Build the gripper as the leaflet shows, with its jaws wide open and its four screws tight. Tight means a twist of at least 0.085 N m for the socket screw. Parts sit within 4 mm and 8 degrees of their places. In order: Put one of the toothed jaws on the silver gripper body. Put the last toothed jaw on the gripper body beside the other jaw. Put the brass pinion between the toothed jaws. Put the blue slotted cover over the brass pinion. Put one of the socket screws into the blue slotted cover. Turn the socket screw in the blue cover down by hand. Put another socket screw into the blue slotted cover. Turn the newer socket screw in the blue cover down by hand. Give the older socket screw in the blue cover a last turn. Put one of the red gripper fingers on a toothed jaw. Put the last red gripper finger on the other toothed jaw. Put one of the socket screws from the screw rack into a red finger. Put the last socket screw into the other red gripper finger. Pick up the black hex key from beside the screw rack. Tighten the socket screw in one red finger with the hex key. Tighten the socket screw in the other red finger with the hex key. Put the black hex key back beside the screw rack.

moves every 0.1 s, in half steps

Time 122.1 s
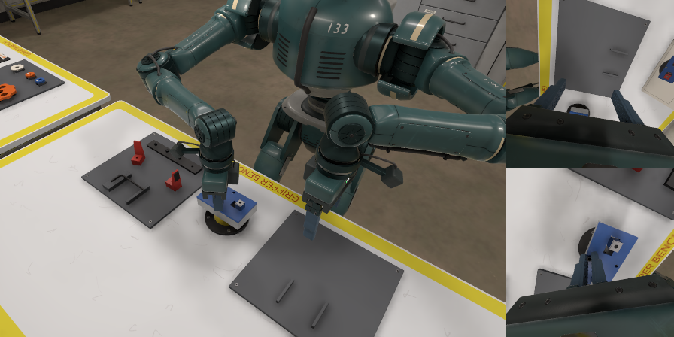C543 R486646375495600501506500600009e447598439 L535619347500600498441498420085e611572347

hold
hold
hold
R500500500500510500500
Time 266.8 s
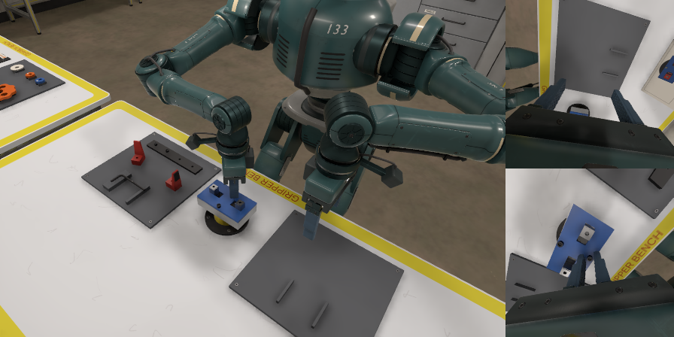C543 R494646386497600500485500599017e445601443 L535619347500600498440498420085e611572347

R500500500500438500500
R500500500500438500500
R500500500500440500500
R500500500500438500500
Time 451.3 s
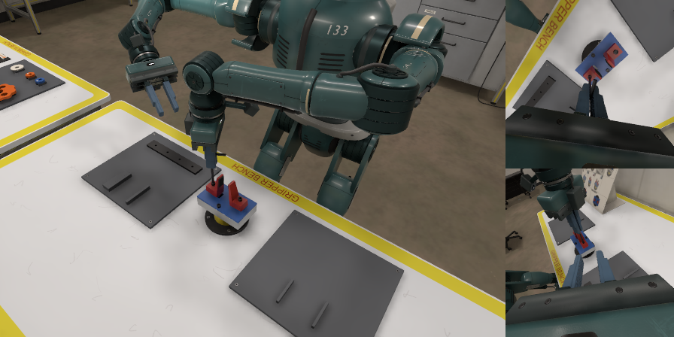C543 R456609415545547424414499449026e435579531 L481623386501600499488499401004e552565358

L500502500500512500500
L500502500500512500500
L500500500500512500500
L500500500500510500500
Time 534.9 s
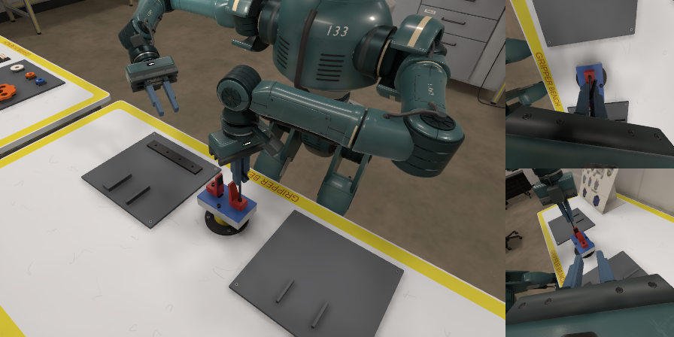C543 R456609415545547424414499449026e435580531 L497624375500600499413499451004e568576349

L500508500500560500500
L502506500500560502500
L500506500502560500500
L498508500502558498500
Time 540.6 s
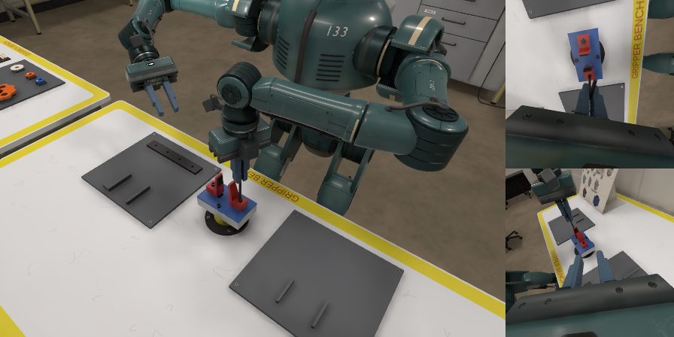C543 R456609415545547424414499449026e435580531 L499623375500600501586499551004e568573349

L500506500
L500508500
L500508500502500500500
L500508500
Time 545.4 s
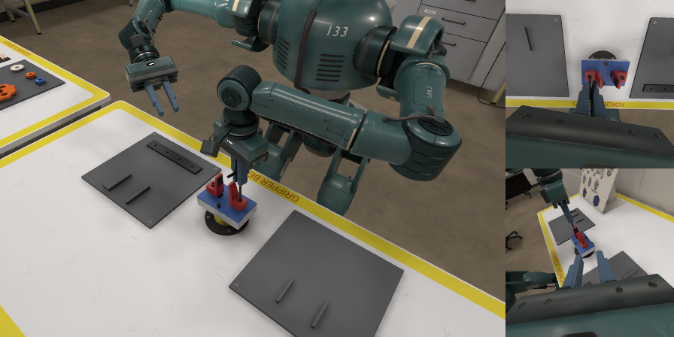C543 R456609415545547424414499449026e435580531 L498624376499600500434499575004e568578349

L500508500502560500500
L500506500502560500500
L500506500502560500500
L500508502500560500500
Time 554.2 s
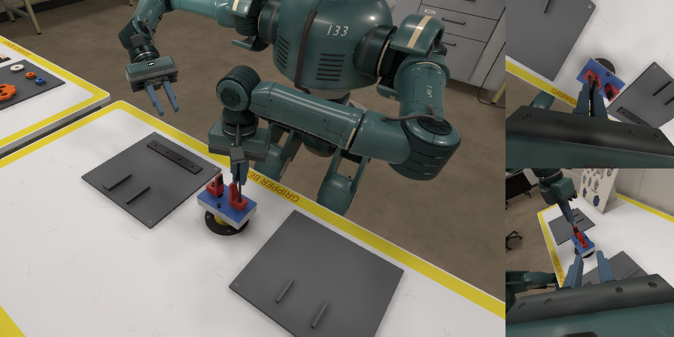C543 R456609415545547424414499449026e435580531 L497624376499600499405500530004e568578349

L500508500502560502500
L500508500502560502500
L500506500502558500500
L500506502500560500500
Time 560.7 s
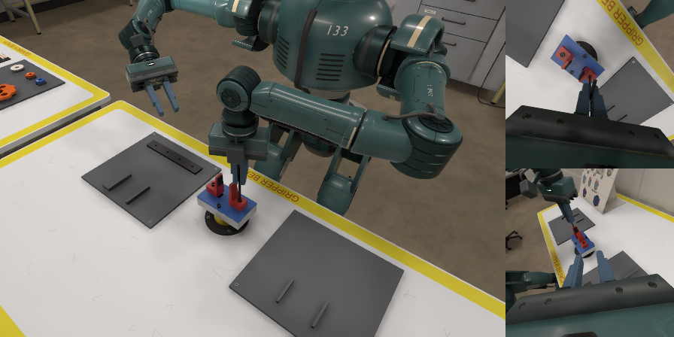C543 R456609415545547424414499449026e435580531 L499624374501600501598499482004e568577349

L500508500500520500500
L500508500500520500500
L500508500500520500500
L500508498502520500500
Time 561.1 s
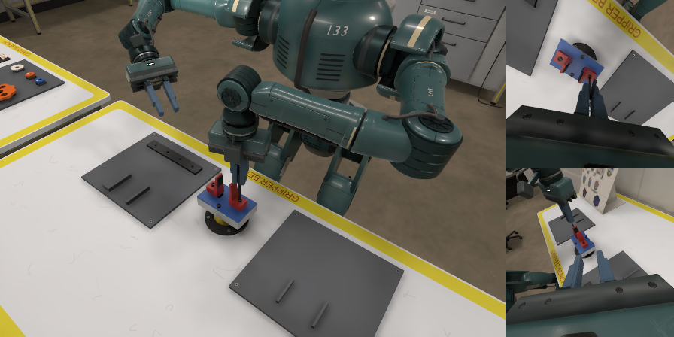C543 R456609415545547424414499449026e435580531 L499624374501600500596499470004e568577349

L500508498502520500500
L500500500500498500500
hold
hold
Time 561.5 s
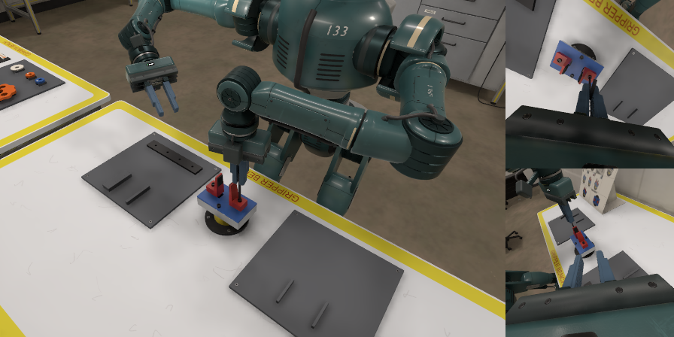C543 R456609415545547424414499449026e435580531 L499624374501600501594499466004e568577349

hold
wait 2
L500504500500504500500
L500506500500510500500
L500510500500514500500
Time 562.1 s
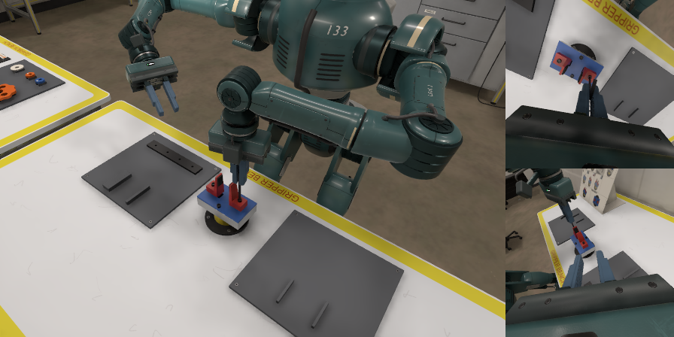C543 R456609415545547424414499449026e435580531 L499624374501600501593499464004e568577349

L500510500500514500500
L500508500500514500500
L500508500500514500500
L500508500500514500500
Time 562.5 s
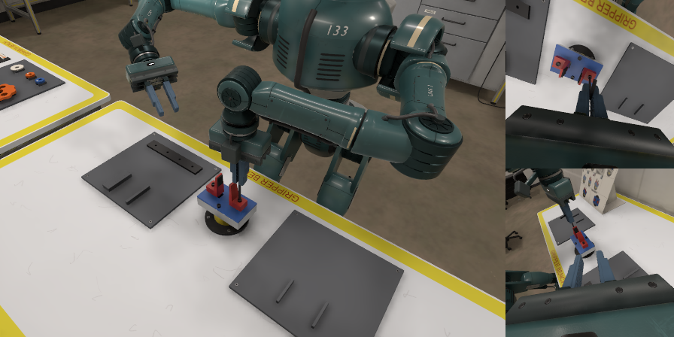C543 R456609415545547424414499449026e435580531 L498624374501600500589499454004e568577349

L500508500500514500500
L500508500500514500500
L500508500500514500500
L500508500500514500500
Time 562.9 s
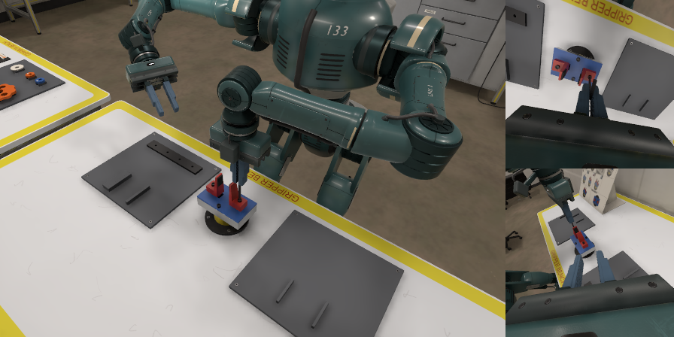C543 R456609415545547424414499449026e435580531 L498624374501600500584499446004e568577349

L500508500500514500500
L500508500500514500500
L500508500500514500500
L500506500500514500500
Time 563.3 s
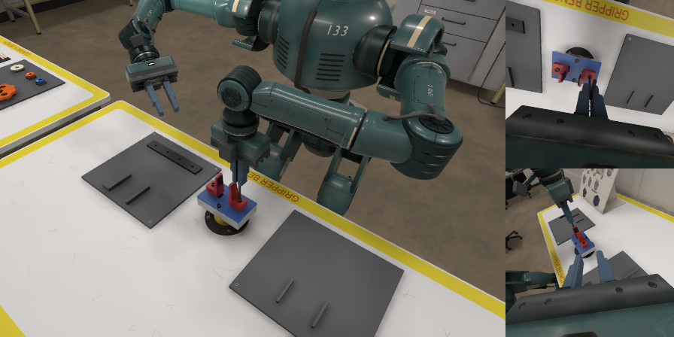C543 R456609415545547424414499449026e435580531 L498624374501600500579499439004e568578349

L500508498502512500500
L500508498502508500500
hold
hold
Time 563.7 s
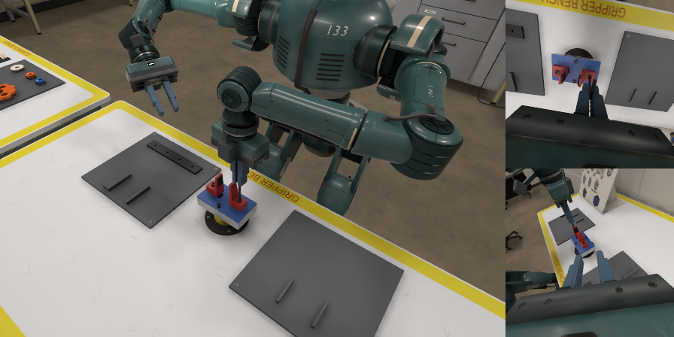C543 R456609415545547424414499449026e435580531 L498624374501600500575499434004e568578349

L498506500500494498500
L498504500500488498500
L500504500500490500500
L502504500
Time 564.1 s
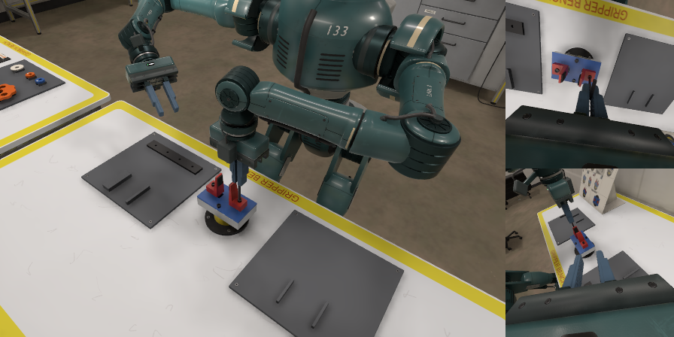C543 R456609415545547424414499449026e435580531 L498624374502600500579498438004e568578349

L504504497
hold
hold
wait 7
L500502500
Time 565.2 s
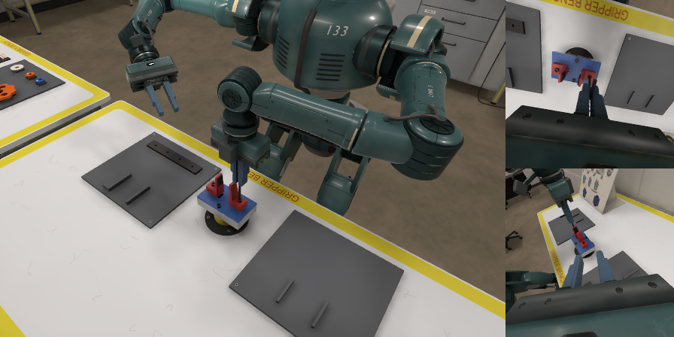C543 R456609415545547424414499449026e435580531 L498624374501600501579499439004e569578349

L500498500
L500494500
L500488500
L500488500
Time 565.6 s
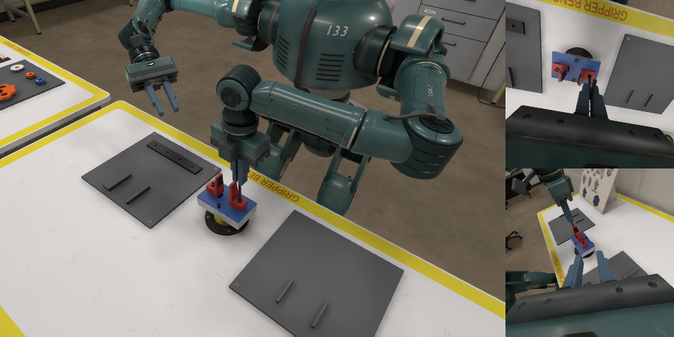C543 R456609415545547424414499449026e435580531 L498623374502600500579499439004e568577349

L498492500
hold
hold
hold
L502496500
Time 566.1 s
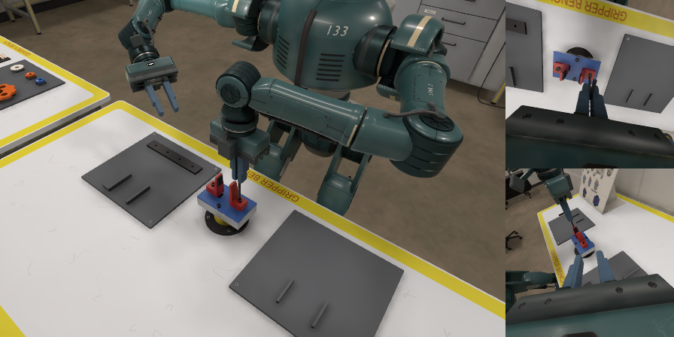C543 R456609415545547424414499449026e435580531 L498622374502600500579499439004e568576349

L502490500
L502478500
L502468500
L502462500
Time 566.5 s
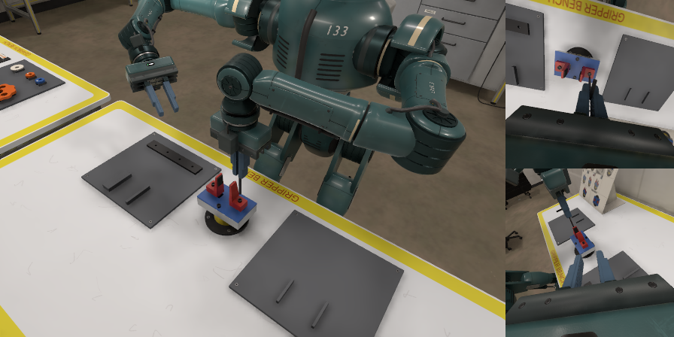C543 R456609415545547424414499449026e435580531 L498618374501600500579499439004e568574349

L502458500502502502500
L498456500505504505500
L492460503507506507500
L485470506509510509500
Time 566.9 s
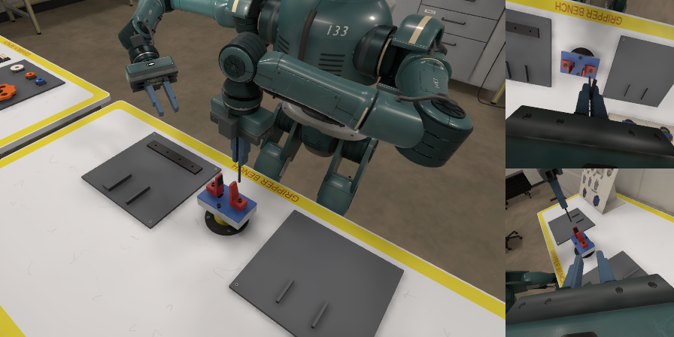C543 R456609415545547424414499449026e435580531 L498609374498600503577503437004e569571349

L478480513512512510500
L470492517514512512500
L467498521514512512500
R501500496 L465498521514512512500
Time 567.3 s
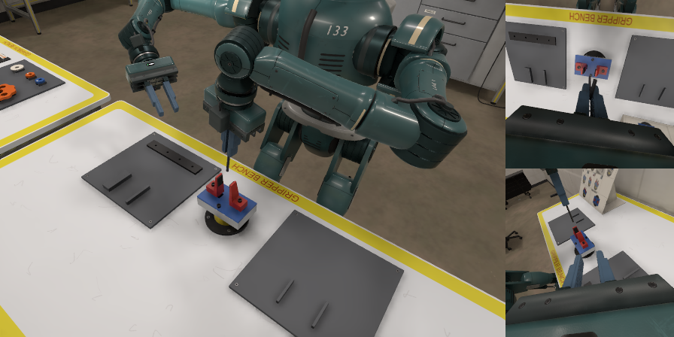C543 R456609415545547424414499449026e435580531 L492606377491599513571516431004e567573350

R505498491 L463498522514514512500
R508498483 L464498519514514512500
R511500478 L466498519514512512500
R514498474 L467500521512512512500
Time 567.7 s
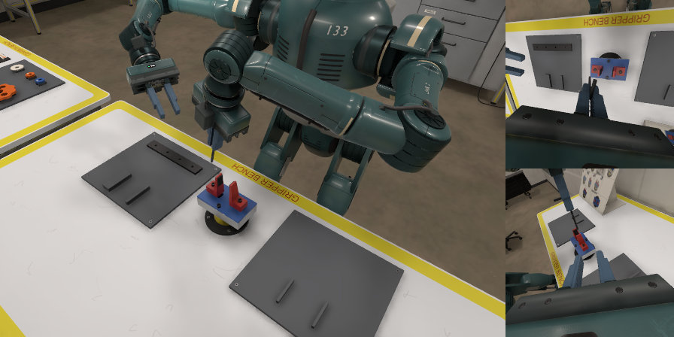C543 R458609411545547424414499449026e433581528 L484606381484596525561529427004e563576351

R516496471 L464500519512512512500
R518496471 L464502519514512512500
R518498469 L462502520514512512500
R518500471 L466502517512512510500
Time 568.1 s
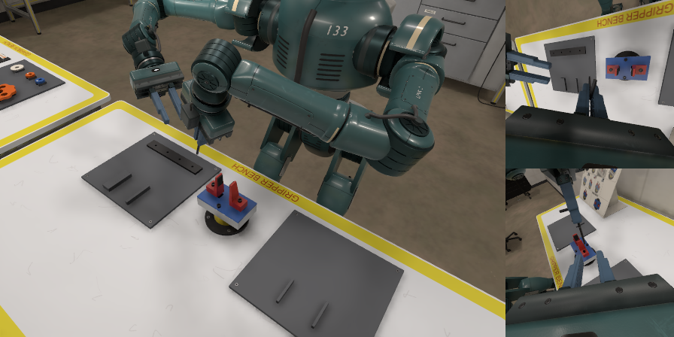C543 R462608405545547424414499449026e430582521 L476606385478591535551541425004e559580353

R518500471 L474502514510510511500
R518502469 L481502511507506507500
R518504469 L487502508505504503500
R514508474 L495500505502502502500
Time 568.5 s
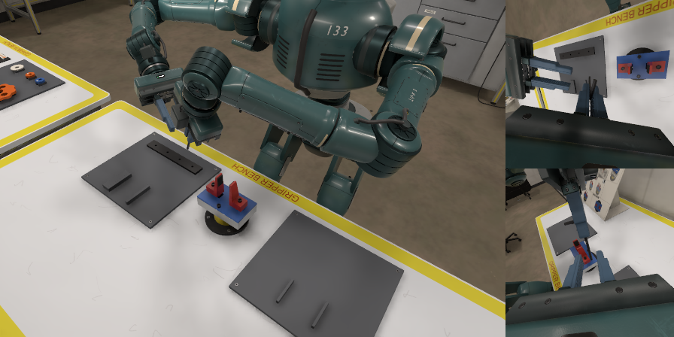C543 R466609398545547424414499449026e427584513 L472607388476588542545548425004e556582354

R511510478
R508510485
R505506491
hold
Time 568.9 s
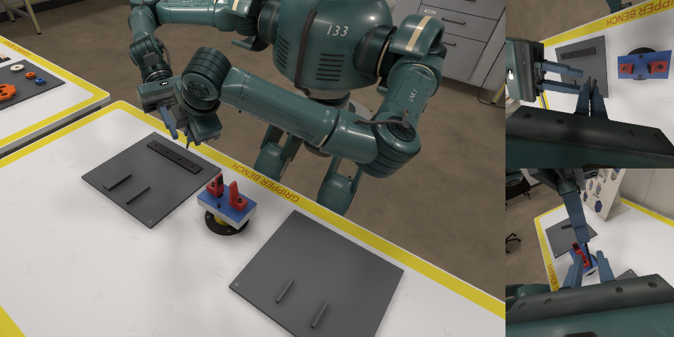C543 R467611395545547424414499449026e426585509 L471607388476587542544549425004e556582354

hold
R500500500
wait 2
R502500500
R506500497
R508502497
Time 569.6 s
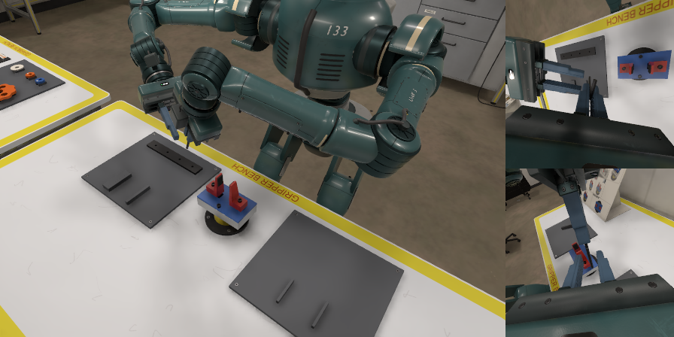C543 R468611395544547424414499449026e426585509 L472607388476588542544548425004e556582354

R507506495
R507506493
R508506489
R508508489
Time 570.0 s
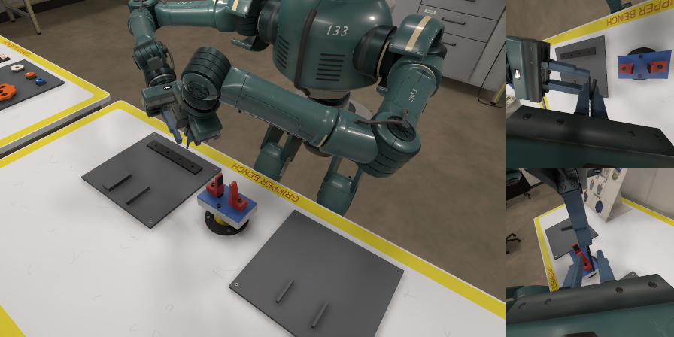C543 R470612393545547424414499449026e426586507 L472607388476588542544548425004e556582354

R508510489
R506508489
R504506489
R503504491
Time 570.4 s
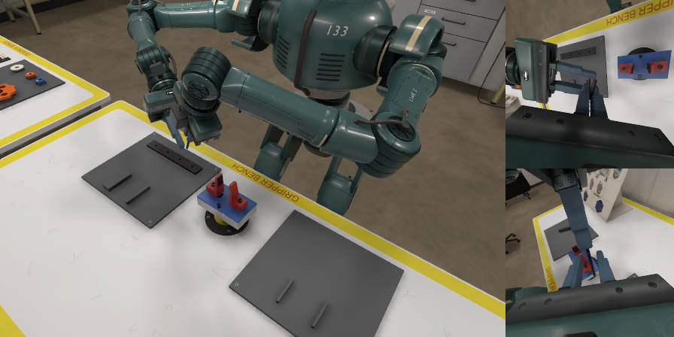C543 R471614391545547424414499449026e425587504 L472607388476588542544548425004e556582354

hold
hold
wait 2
R500500500500500500475
hold
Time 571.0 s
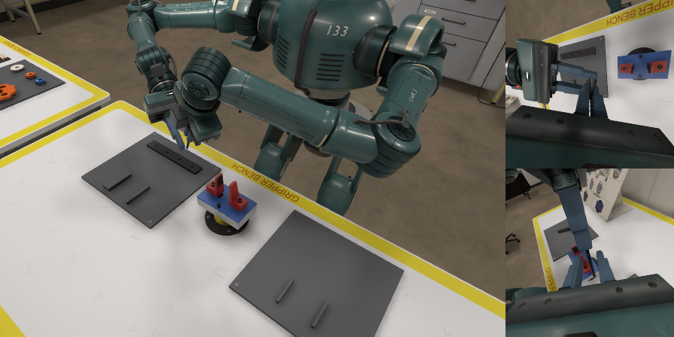C543 R471614390545547424414499449021e425587503 L472607388476587542544548425004e556582354

R498502502
hold
R500500500
hold
hold
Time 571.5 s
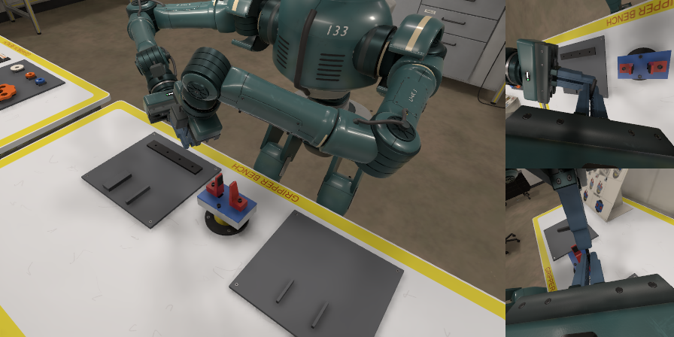C543 R471614390545547424414499449005e425587503 L472607388476587542544548425004e556582354

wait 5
L500502500500500500540
hold
hold
hold
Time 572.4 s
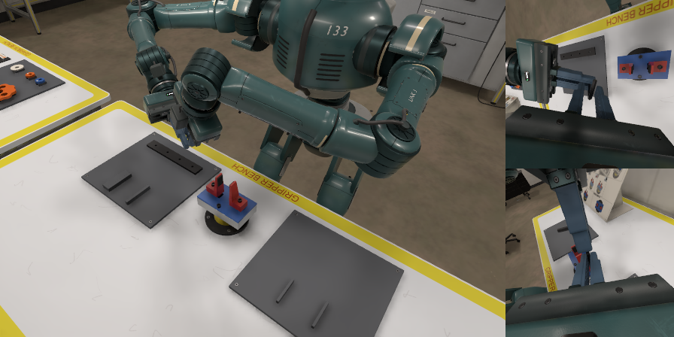C543 R471614390545547424414499449005e425587503 L472607388476587542544548425025e556582354

hold
hold
hold
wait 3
L500496498
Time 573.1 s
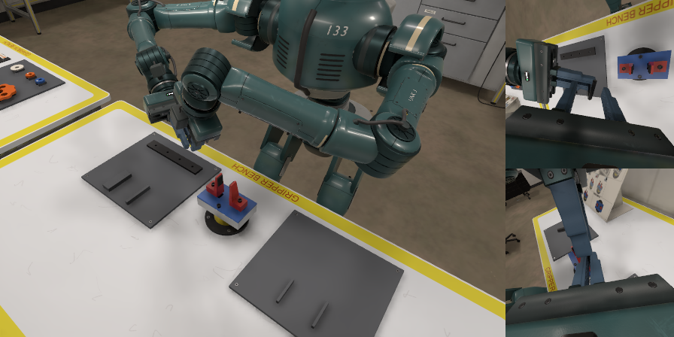C543 R471614390545547424414499449005e425587503 L472607388476587542544548425044e556582354

L501492496
L505484491
L508472487
L510462482
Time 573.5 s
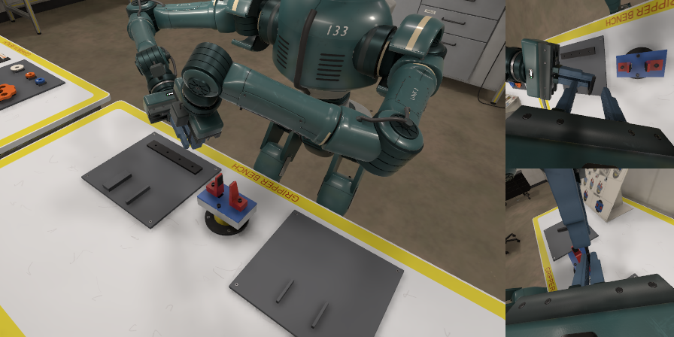C543 R471614390545547424414499449005e425587503 L472603386476587542544548425044e557580354

L513456478
L518458473498500500500
L524466472495500497500
L532478471491500495500
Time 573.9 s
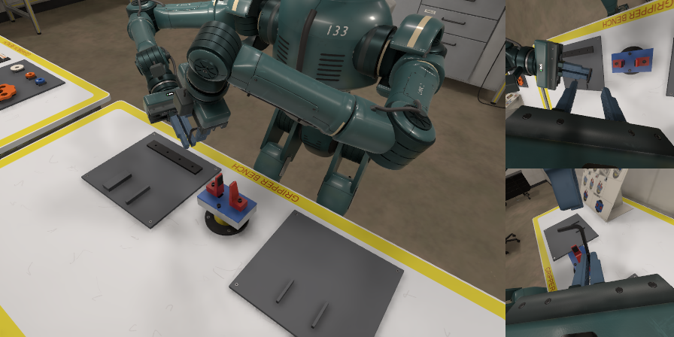C543 R471614390545547424414499449005e425587503 L476595381476588541545547424044e559575353

L538490470487500492500
R498500500500502500500 L546494469484500490500
R496502501502506500500 L552494470484500490500
R494502501506510501500 L554496470484500490500
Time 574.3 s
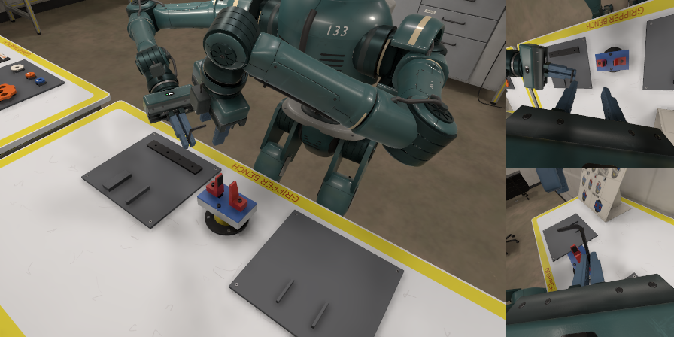C543 R471614390543547423413500451005e425587504 L486593375482593531547536420044e566572350

R490504499510516502500 L554500468484500490500
R484506500512524502500 L554504468484500490500
R480508503512528502500e497484496 L554506470487500492500
R478510503515530504500 L555508474491500493500e549484489
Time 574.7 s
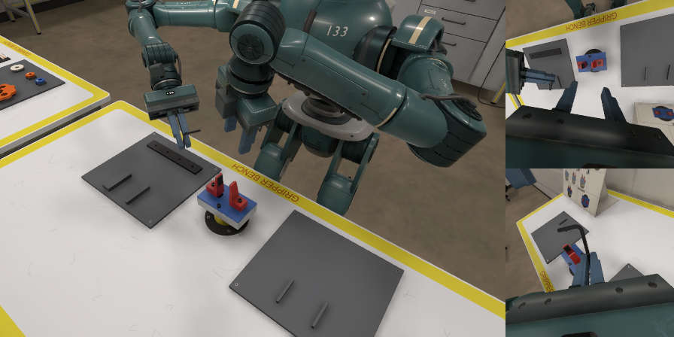C543 R468616391530554422406502465005e425584503 L498593368488597520550523416044e574571348

R478506503515532504500e498492488 L555508476493500495500
R480504503514532502500 L555506478491500495500e553484490
R477510505516532502500 L555514478491500493500
R476506504516532502500 L551510476493500495500e550490495
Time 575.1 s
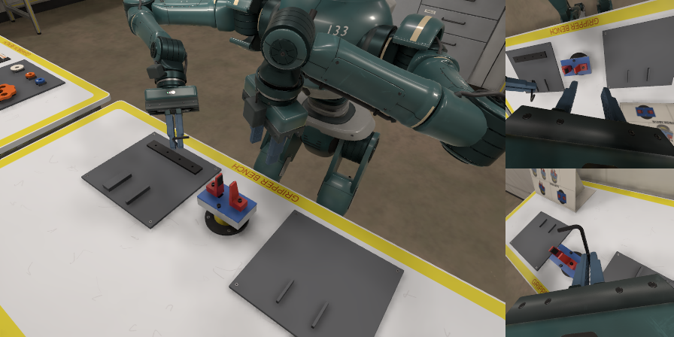C543 R463617391512562423401502486005e424582500 L508595364491599515550517415044e585568346

R479506505515532504500 L551512476493500495500e552486498
R479506507515532504500 L551510476493500495500
R477506507514532500500 L551510478493500495500
R479508507514532498500 L551512478493500495500
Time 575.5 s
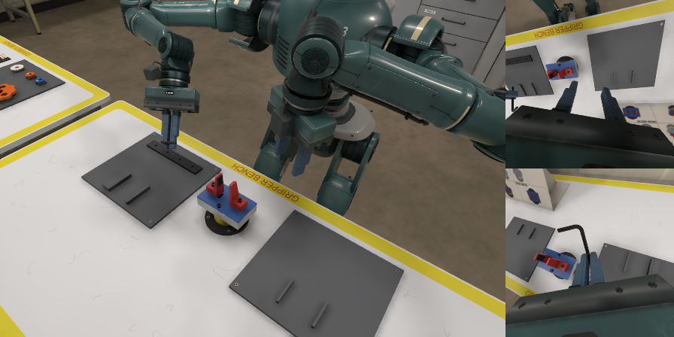C543 R458619393492572431401501513005e424582494 L521597358495599509551510415044e596566346

R479510507514532496500 L555516478491500495500
R481512507514532496500 L555516478491500495500
R482514505513532494500 L555514478493500495500
R481516505513532494500 L552512480493500495500
